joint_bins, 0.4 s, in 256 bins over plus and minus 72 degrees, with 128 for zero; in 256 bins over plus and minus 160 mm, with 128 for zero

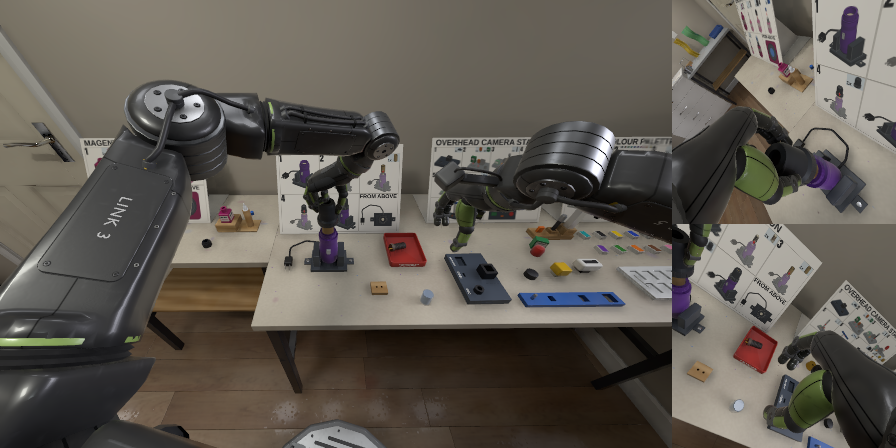R joints 104 45 -84 117 -106 82 -119, 471 -122 247, 0 0 -100, 98 21 0, 56, tips 15 11 124, 24 82 125, 7 82 125, -10 41 66, -21 39 59. L joints 115 11 -117 73 96 -106 137, 543 146 209, -1 1 -100, -9 -100 -1, 35, tips 15 -21 124, 23 -69 125, 6 -72 125, -10 -43 55, -22 -42 51. Torso joints 352. Base. Camera 106 19 549, 73 18 -66, 23 -97 0

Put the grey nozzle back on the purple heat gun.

128 128 128 128 128 128 128 147 128 128 128 128 128 128 128 128 128 128 128 128 128 128 128 127 128 128 128 128 129 128 52 128 128 128 128 128 128 128 128 128 128 128 128 128 128 128 128 128 128 128
